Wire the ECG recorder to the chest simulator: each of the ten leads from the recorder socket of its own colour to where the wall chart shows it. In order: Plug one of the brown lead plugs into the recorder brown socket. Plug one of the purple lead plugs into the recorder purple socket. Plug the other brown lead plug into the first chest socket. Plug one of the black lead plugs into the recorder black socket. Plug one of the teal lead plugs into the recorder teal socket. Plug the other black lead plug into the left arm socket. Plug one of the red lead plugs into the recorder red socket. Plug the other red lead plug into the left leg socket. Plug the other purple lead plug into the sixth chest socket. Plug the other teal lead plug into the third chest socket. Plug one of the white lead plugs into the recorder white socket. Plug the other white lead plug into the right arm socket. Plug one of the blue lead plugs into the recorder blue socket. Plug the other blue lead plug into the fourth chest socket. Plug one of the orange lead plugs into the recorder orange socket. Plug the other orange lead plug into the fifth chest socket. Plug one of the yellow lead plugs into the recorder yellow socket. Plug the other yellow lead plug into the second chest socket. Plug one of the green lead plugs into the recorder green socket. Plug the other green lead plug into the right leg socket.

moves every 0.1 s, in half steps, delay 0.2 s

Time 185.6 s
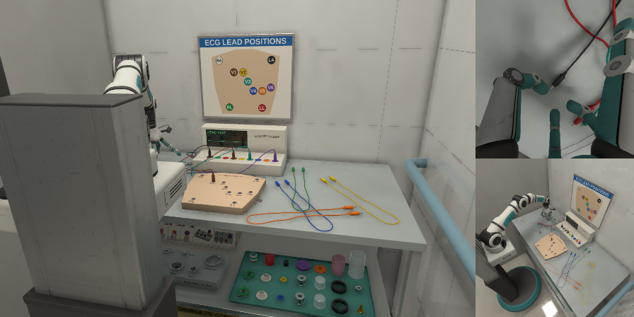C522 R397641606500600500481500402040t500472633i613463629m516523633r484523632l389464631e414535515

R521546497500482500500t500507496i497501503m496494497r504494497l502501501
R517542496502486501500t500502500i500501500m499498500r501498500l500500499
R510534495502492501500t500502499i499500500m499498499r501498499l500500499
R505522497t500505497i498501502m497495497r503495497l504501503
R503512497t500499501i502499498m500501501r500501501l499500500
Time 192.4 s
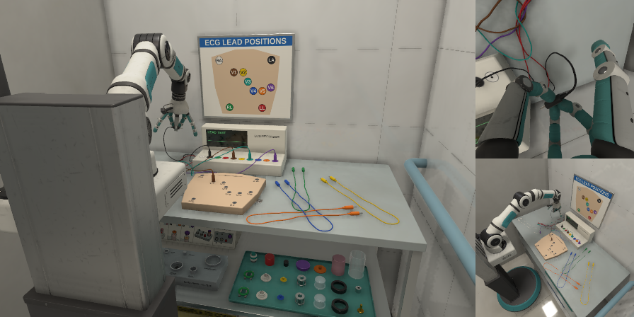C522 R428610623478594524502475597009t500488631i591470645m507510631r492511631l411471646e436521511

R549504529510514506500
R529502512
hold
hold
hold
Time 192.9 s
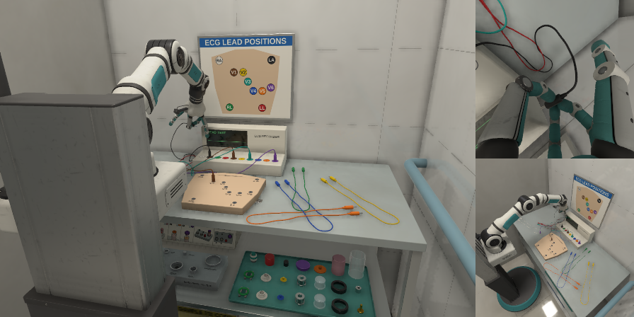C522 R440611633475588539523466591009t500488631i591470645m507510631r492511631l411471646e441525512

Ri504499497m499491494r497504501l494499496
Ri506498496r497504499l492498496
Ri508498495r497504500l491497495
Ri509497494m498490494r495504505l490497494
Ri509498494m496490493r498497502
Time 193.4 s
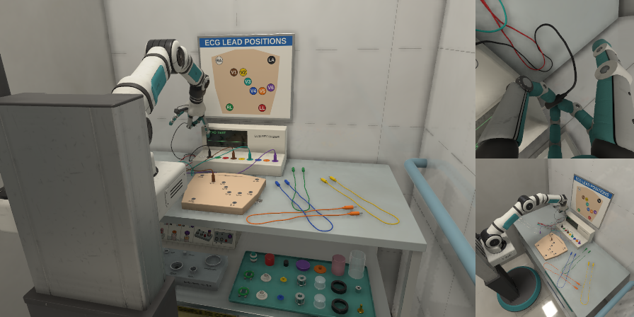C522 R440611633475588540523466591012t500489631i594469642m508511631r491514631l406469643e441525512

Rt500508494i508498494r499494501l494498495
Ri508498494r499493501l494498495
Ri507497494m495489492l494498495
hold
hold
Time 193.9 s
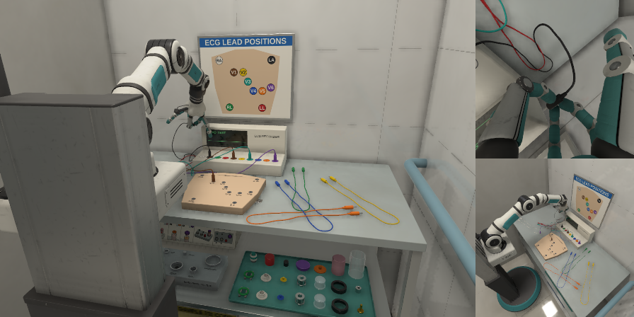C522 R440611633475588540523466591013t500489630i606466634m509511632r488515636l396466636e441525512

R511500491
R520502486
R524502484
R520502486500502497500
R515498489498504493500
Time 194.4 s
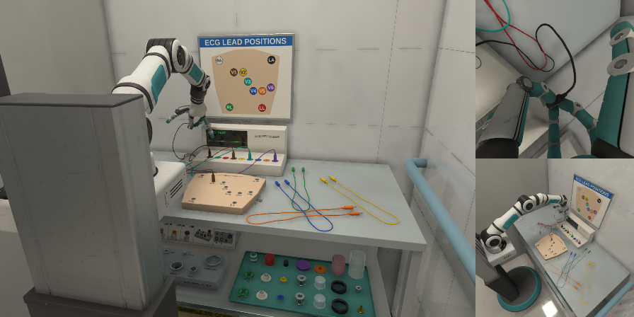C522 R443611632475588540523465591013t500489631i610464631m508511632r488514637l393465633e442523511

R508492491496504489500
R505488494495504488500
R508488494498504487500
R511490494498506487500
R512492492498506487500
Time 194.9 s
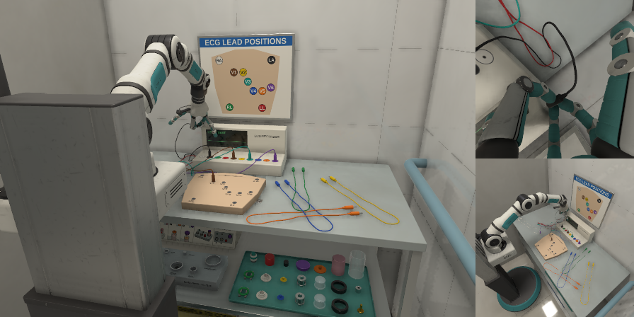C522 R445611630484591538523466591013t500489631i610464631m508511632r487514638l393465633e441521510

R511492494496504486500
R511492494496504486500
R510492495498506487500i502500498r505505503l496499496
R511492494498506487500r505506503
R512494495496504486500m493491492r504506503
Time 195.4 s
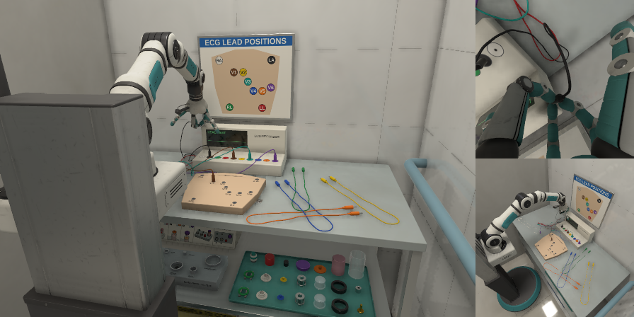C522 R448609629496593536523466591013t500489632i610464631m510509632r487511637l392465633e438519510

R514494496495504488500r498503503
R515494495498504490500r497501502
R516494493498504493500m492490491
R514492493
R508490488
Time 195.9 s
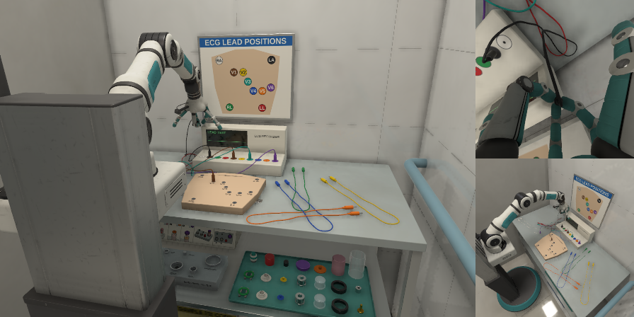C522 R451608628507594534523466591016t500489632i611464630m511510632r489518641l390464630e437519510

R497484466
R493480438
R495484408496500502500
R498496385490500505500
R509506373486500507500
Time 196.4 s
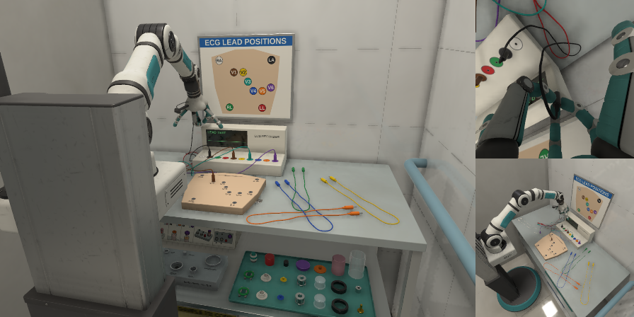C522 R452605619508594533523466591015t500489631i611464630m509511633r488518641l390464630e436507502

R517508370486500507500
R539508375485500508500
R561506383485500508500
R586508397485500508500
R605506411486498507500
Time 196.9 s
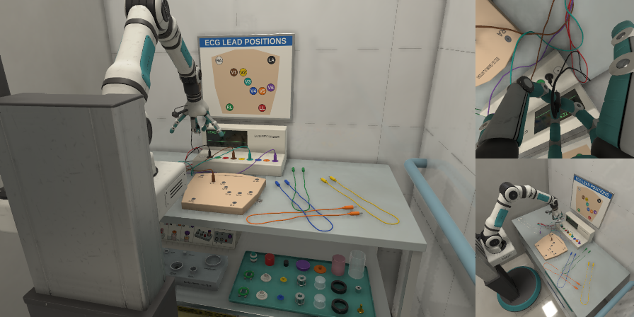C522 R457607586503597522525478594015t500489631i611464630m509512632r488518641l390464630e440491486

R618504424488498505500
R621498436489500506500
R620498437489500506500
R617500434488500505500
R611506435489500504500
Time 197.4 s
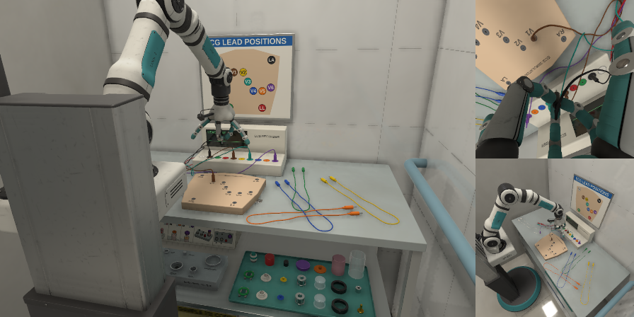C522 R486608565496599512525489596015t500490631i611464630m509512632r488518641l390464630e453490480

R606516441489500504500
R587542451492500503500
R564568465495500503500
R534584479497500500500
R511586491
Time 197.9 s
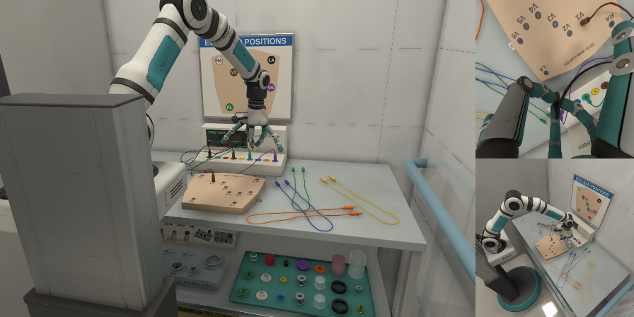C522 R513615550492600503525499597015t500490631i611464630m509512632r488518641l390464630e467498481

R498576496
R496558499
R497532500
hold
hold
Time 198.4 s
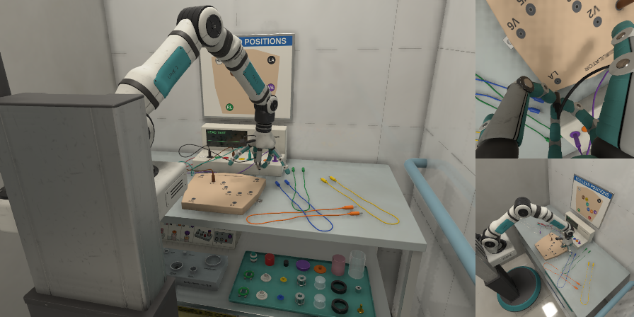C522 R516634549492600502525500597015t500490631i611464630m509512632r488518641l390464630e472506487

hold
R500498497
hold
R498500499
hold
